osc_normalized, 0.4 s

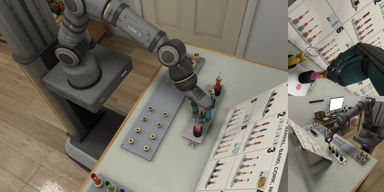R 591 -30 959, 2 -23 -97, 99 -14 6, 0, tips 13 33 104, 19 43 105, 5 46 105. Base. Camera 731 -416 1636, -39 45 -80, 84 53 -12

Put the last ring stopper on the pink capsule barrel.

[0.015, 0.008, 0.002, -0.012, -0.013, -0.871, 1.00, 0.005, 0.007, -0.004, 0.000, 0.000, 0.000, 0.000, 0.000, 0.000, 0.000, 0.000, 0.000]
